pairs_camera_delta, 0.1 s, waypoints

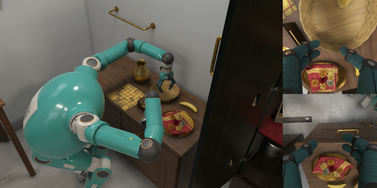R 54 191 1398, 1 74 67, -72 -46 52, 52, tips 0 -35 145, 12 34 146, -12 34 147. L 157 -34 1697, 1 75 67, 94 -23 24, 41, tips 0 30 146, 12 -28 146, -12 -29 147. Base. Camera 1213, -1 -74 -67

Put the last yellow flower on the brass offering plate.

R: position x=+0 y=+0 z=+0 grip=-1 thumb thumb_x=+0 thumb_y=+0 thumb_z=+0 index index_x=+0 index_y=-1 index_z=+0 middle middle_x=+0 middle_y=+1 middle_z=-1 | L: position x=-5 y=-30 z=+52 rotation rx=+0.0 ry=-2.0 rz=-2.0 grip=+1 thumb thumb_x=+0 thumb_y=+0 thumb_z=+0 index index_x=+0 index_y=+1 index_z=+0 middle middle_x=+0 middle_y=+0 middle_z=+0 | base forward=+0 left=+0 turn_left=+0.1
